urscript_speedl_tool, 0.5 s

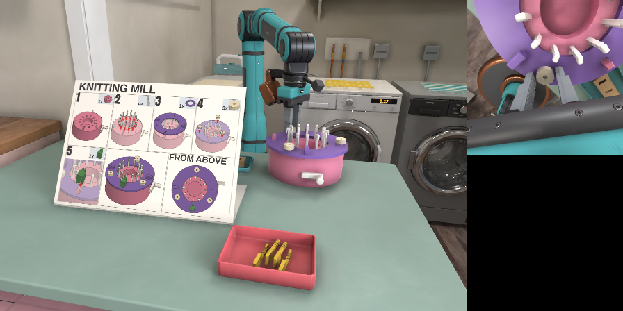R 175 286 1009, 0 100 0, -64 0 -77, 32. Camera 399, 0 35 94, 100 -1 0

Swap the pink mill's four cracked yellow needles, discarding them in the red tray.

speedl(in_tool([-0.031, 0.022, -0.073, -0.01, 0.00, 0.02]), a=5)
rq_move(171)
